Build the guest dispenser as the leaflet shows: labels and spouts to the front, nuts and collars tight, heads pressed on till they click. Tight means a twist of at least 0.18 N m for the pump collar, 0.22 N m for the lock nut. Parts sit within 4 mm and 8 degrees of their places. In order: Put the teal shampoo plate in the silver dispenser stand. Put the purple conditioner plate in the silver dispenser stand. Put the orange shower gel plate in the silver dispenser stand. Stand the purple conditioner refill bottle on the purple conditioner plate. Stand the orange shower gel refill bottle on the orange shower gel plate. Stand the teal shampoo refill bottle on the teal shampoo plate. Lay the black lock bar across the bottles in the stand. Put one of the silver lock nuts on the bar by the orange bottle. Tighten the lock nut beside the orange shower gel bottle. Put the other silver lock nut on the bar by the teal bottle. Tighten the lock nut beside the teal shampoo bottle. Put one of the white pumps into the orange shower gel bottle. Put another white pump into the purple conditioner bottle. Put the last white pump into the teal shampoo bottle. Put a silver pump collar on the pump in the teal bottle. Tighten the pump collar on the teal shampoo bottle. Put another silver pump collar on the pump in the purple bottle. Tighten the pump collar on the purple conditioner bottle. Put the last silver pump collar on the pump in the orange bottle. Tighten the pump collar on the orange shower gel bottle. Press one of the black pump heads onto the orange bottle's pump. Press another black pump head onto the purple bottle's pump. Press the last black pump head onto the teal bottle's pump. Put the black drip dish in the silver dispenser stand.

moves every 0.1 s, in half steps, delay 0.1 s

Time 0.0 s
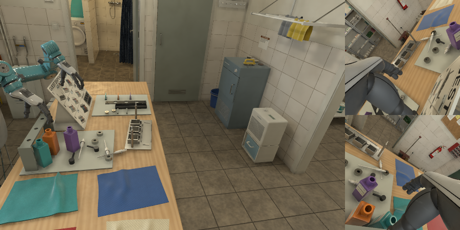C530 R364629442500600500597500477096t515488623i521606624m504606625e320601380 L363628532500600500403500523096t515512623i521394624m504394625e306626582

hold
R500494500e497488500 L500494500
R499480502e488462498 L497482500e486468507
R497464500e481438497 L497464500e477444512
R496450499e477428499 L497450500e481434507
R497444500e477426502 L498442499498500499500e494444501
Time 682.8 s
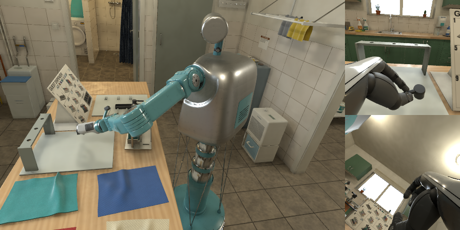C530 R531635593416537460466407484022t517521606i517573608m506544574e620655565 L395665473456569558585511551000t517464624i517446625m506455563e474602407

B499498541
B499498552
B498497561
B498496567
B498496571
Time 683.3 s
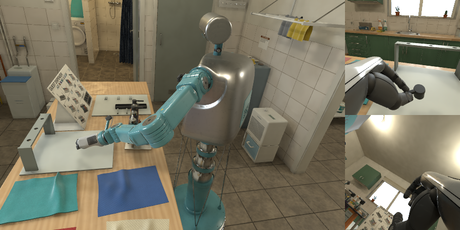C530 R516635585426537445470407478022t517521606i517573608m506544574e610655573 L405665442446569548574511566000t517464624i517446625m506455563e493602394

B498496571
B498496568
B499497562
B499497554
L499500502500500500500 B499498544
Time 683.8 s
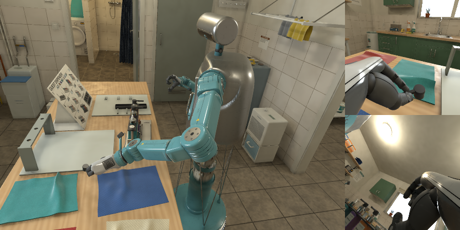C530 R499635571442537427477407471022t517521606i517573608m506544574e592655583 L429665404436569533554511583000t517464624i517446625m506455563e527602379

B499499531
B499499517
hold
hold
hold
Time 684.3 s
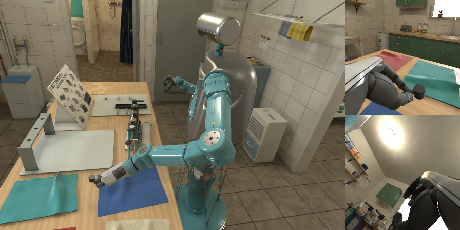C530 R495635566448537423479407469022t517521606i517573608m506544574e585655586 L438665394433569528548511587000t517464624i517446625m506455563e541602376

hold
Lt500490497
hold
hold
L502502510
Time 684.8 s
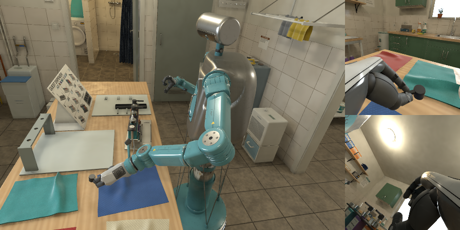C530 R495635566448537423479407469022t517521606i517573608m506544574e585655586 L438665394433569528548511587000t516464624i517446625m506455563e540602376

L504502524500498500500
L506502546500496500500
L509500565500494500500
L513502581500492500500
L515502588500490500500e496574533
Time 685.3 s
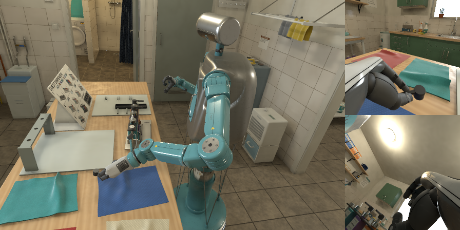C530 R495635566448537423479407469022t517521606i517573608m506544574e585655586 L440665404432569525544511589000t516464624i517446625m506455563e541609379

L517502592500490500500e489576541
L515500591502492501500
L511506577502494501500
L507512560500494500500
L504518542
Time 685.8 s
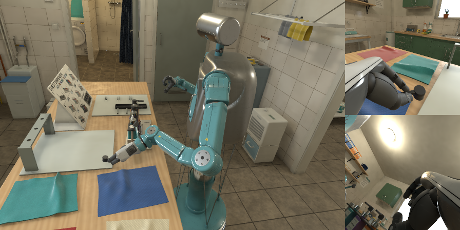C530 R495635566448537423479407469022t517521606i517573608m506544574e585655586 L443666426430569520537511592000t515464624i517446625m506455563e539629390

L500524528
L499528520
L500530516
L498530514e497512513
L498528512
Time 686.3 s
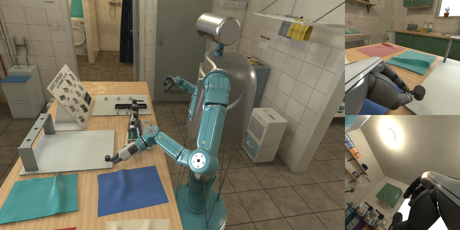C530 R495635566448537423479407469022t517521606i517573608m506544574e585655586 L443673433430569519536511593000t515464624i517446625m506455563e539637397

L496522507
L499518502
L498512499
L500510500
L499506502
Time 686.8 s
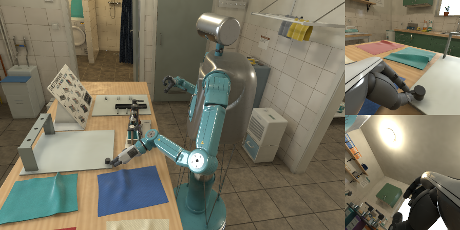C530 R495635566448537423479407469022t517521606i517573608m506544574e585655586 L443678434430569519536511592000t515464624i517446625m506455563e538639400

hold
L500500500
Lt502489496
hold
hold
L502502501
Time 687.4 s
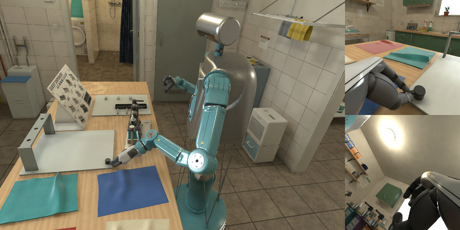C530 R495635566448537423479407469022t517521606i517573608m506544574e585655586 L443678434430569519536511592000t516464624i517446625m506455563e538639400

Lt501495498i500505498
Lt500500501i500501500
Lt500501500i500499500
Lt500501500i500498500
Lt500502499i500498499
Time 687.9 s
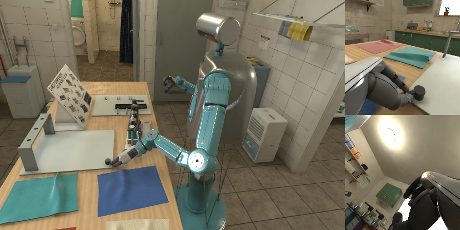C530 R495635566448537423479407469022t517521606i517572608m506544574e585655586 L443679435430569519536511592000t515465624i517445626m506455563e538640400

Lt500503500i500497500
Lt500509500i499489500m500502503
Lt500509500i499488500m500501504
Lt500506500m500501507
Li499496500m500500505
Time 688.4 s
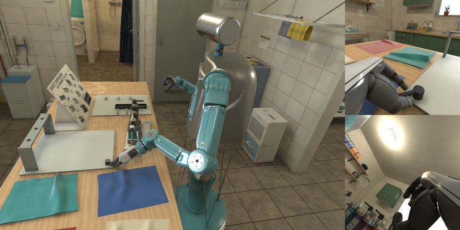C530 R495635566448537423479407469022t517521606i517573608m506544574e585655586 L443679435430569519536511592011t515473624i516436625m506456565e538640400

Lm500500503
Lm500500502
Lm500500502
Lm500500502
Lm500500502
Lm500500502
Lm500500502
L500498500m500500502
L500488500
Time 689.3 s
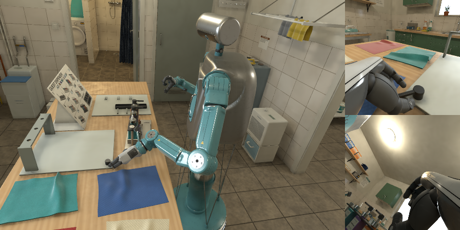C530 R495635566448537423479407469022t517521606i517572608m506544574e585655586 L443679435430569519536511592016t515475624i515432625m506457573e538640400

L500478500
L501464498
L501456498
L500460500e492486488
L500470503
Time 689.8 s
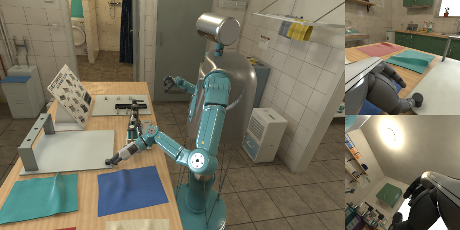C530 R495635566448537423479407469022t517521606i517572608m506544574e585655586 L443672434430569519536511593016t515475624i515432625m506457574e538638398

L500484503
hold
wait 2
Lt500501501i500498501m500500501
Lt500509502i500489502m499499510
Lt500522502i503477502m498486535
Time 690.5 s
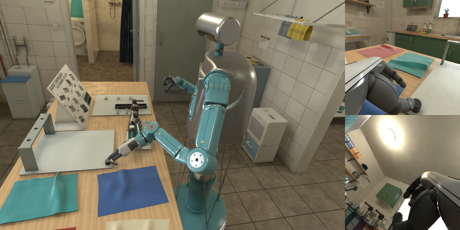C530 R495635566448537423479407469022t517521606i517573608m506544574e585655586 L443668435430569519536511593017t515476624i515430626m506457575e537637397

Lt500530500i506469499m497457548
Lt500529497i504476497m499442539
Li506485497m502455518
Li504494498m503475502
Lm502488499
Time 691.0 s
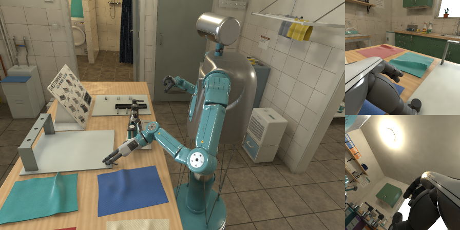C530 R495635566448537423479407469022t517521606i517573608m506544574e585655586 L443668435430569519536511592095t515510624i521398626m505402626e537637397

hold
L500500500498502499500m500497500
L500498500497506497500
L497496500494512495500t500498500i500499499m500501500
L496494499491518489500t500494502i500501501m500503501
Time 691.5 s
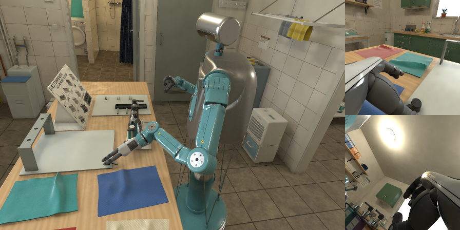C530 R495635566448537423479407469022t517521606i517573608m506544574e585655586 L443668435432570520539512591096t515512623i523398626m506394625e537636397

L496492499487522487500t500496501i501500500m500504500
L497492497483526486500t500494502i500499500m500502500
L498492499482530485500t500498500
L497492500483530483500t500499500
L496492499484528484500t500496501i500501500m500502500
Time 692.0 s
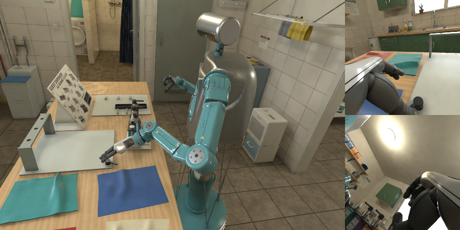C530 R495635566448537423479407469022t517521606i517573608m506544574e585655586 L443666435447581524561517578092t515505625i523399626m506397625e534628390

L496492499484528484500t500499500i501499500
L496492499483530486500t500496500i501501499m500505500
L496492499482530485500t500498499i500499499m500505500
L496492499483528483500t500498499i500505499m500505500
L496492499484528484500t500497499i500504498m500505500
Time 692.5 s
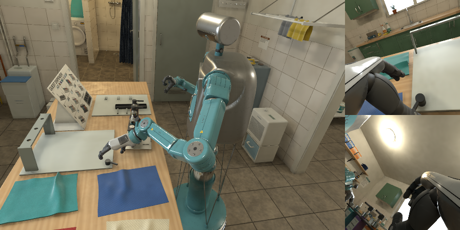C530 R495635566448537423479407469022t517521606i517572608m506544574e585655586 L442664434465591522581518556083t515502625i523404627m506402625e530618385

L494494501483530486500t500495500m500505500
L494494501482530485500t500496500i500499499m500505500
L494494501483528483500t500496500i500504500m500505500
L496494502483528483500i500502500m500501500
L496494502483530486500t500493500i500505500m500502500
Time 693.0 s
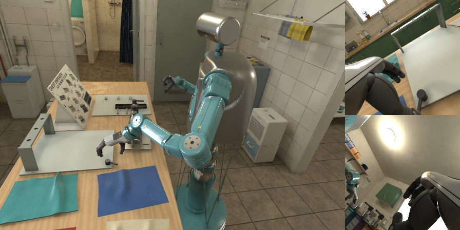C530 R495635566448537423479407469022t517521606i517573608m506544574e585655586 L442663434484598514595511530072t515496624i524409626m506410625e526612384

L495494503483530486500t500497500m500504500
L493496502483528486500t500496500i500505500m500505500
L496498502486530486500i500504500m500505500
L496500502488532490500t500497500i500505500m500504500
L496498502494534495500t500495500i500501500m500502500
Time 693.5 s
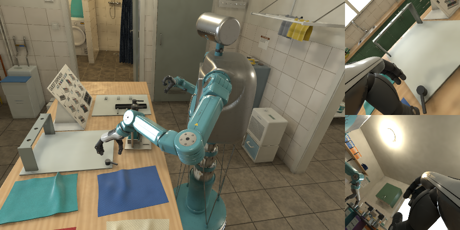C530 R495635566448537423479407469022t517521606i517573608m506544574e585655586 L441662434499600502600501502061t515491624i524415625m506415625e521610385

L495500503498536499500t500498500i500502500m500502500
L495502503500536500500t500498500
L493504505500538500500t500495500i500504500m500504500
L492504504500538500500t499500500i501500500m500501500
L493504502500536500500t500496500i500502500m500502500
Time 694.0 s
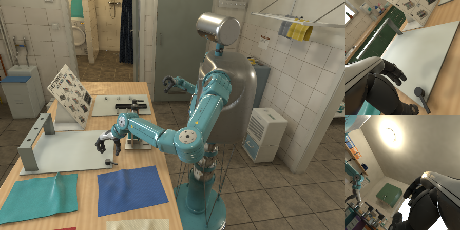C530 R495635566448537423479407469022t517521606i517573608m506544574e585655586 L440663435500600499595500469053t515486624i524419625m506418625e521608384

L493504502500536500500t500499500i500502500m500502500
L493506505500538500500t500498500i500501500m500501500
L492504506502538501500t500494500i500503500m500504500e486498507
L493504505500536500500t500498500i500504500m500504500
L493504505500536500500t500497500i500503500m500502500
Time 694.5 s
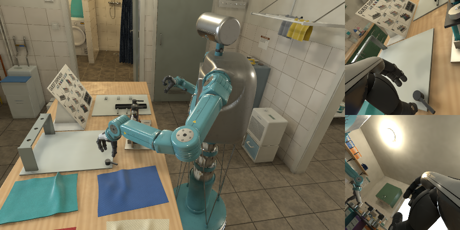C530 R495635566448537423479407469022t517521606i517573608m506544574e585654586 L438664437500600500579500439046t515483624i524421625m506421625e518607385

L495508506500538500500i500502500m500502500
L495508503500538500500i500501500
L495506503500538500500t500495499i500503499m500504499
L495506503500538500500t500499500i500501500m500501500
L497506503500536500500t500496500i500503500m500503500
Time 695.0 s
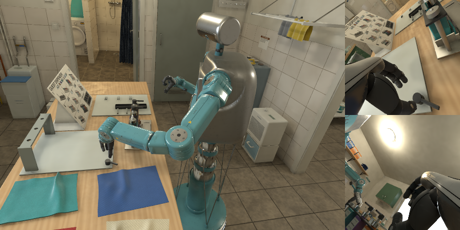C530 R495635566448537423479407469022t517521606i517572608m506544574e585654586 L436666438500600500554500416039t515479624i524425625m506425625e513610389

L497506503500536500500t500502500i500501500m500500501
L499506502500538500500t500501500m500501500
L499506502500538500500
L499506502500536500500
L500508500500536500500
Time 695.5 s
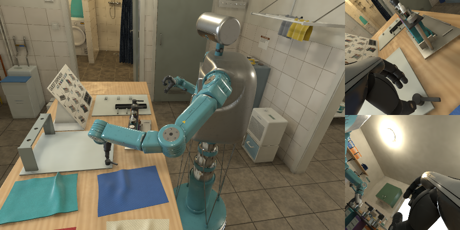C530 R495635566448537423479407469022t517521606i517573608m506544574e585654586 L436667438500600501523501403038t515480624i524426625m506427625e507613395

L500510500500538500500
L498508499497538500500
L500508500497536500500
L500510500500536500500
L500510500500536500500t500499500m500501500
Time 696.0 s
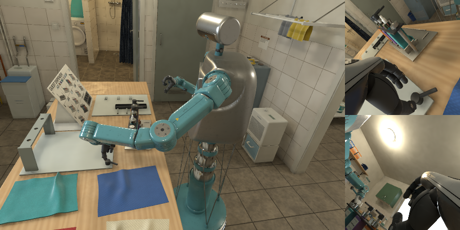C530 R495635566448537423479407469022t517521606i517573608m506544574e585654586 L436669438500600500489500401038t515480624i524426625m506427625e499614403

L500508500498532499500t500494499i500502500m500503499
L503506500498526499500t500500501i500501500m501500500
L501502498500518500500m500499500
L498500499499510502500t500503501
L500500500t500501500
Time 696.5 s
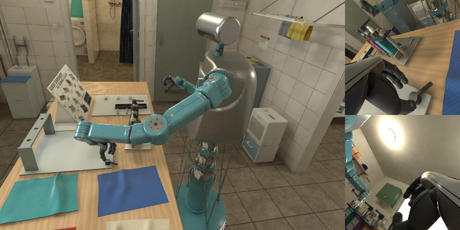C530 R495635566448537423479407469022t517521606i517573608m506544574e585654586 L436671438500600501466500406037t515479625i524427625m506427625e493613411

hold
hold
hold
L498510499
L498518499m500501500
L499522502
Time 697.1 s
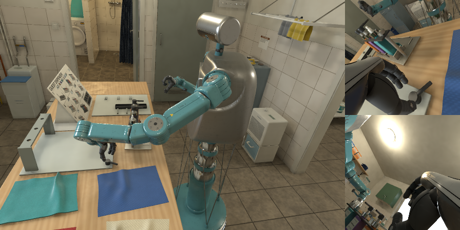C530 R495635566448537423479407469022t517521606i517573608m506544574e585654586 L436672438500600500465500406037t515480625i524427625m506427625e493613411

L498524499t500499500i500499500m500499500
L500520500i500500501m501500500
L499516502
L499512502500500500500i500501500m500501500
L499510502
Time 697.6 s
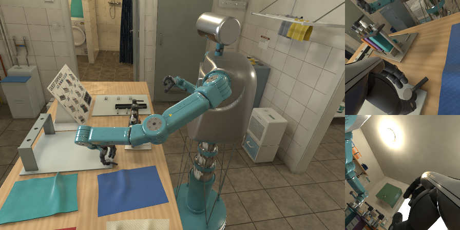C530 R495635566448537423479407469022t517521606i517572608m506544574e585654586 L436677438500600500465500406037t515479625i524427626m507427625e492614414

L499506502
hold
L500500500
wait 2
Lt500495500i500505500m500505500
Li500510500m500510500
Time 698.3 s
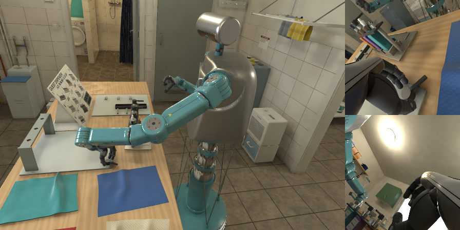C530 R495635566448537423479407469022t517521606i517573608m506544574e585654586 L436678438500600500465500406036t515479625i524428625m506428625e491615415

Lt500495500i500504500m500505500
Lt500495500i500505500m500505500
Lt500495500i500503500m500503500
Lt500498500i500501500m500501500
Lt501491497i499504498m500504498
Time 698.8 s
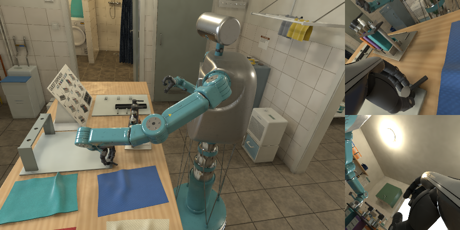C530 R495635566448537423479407469022t517521606i517573608m506544574e585654586 L436678438500600500465500406021t515472625i524435625m506436625e491615415

Lt501483495i499507498m500507497
Lt501481493i499509497m500509496
Lt501482494i499510497m499510496
Lt502482494
Li498510497
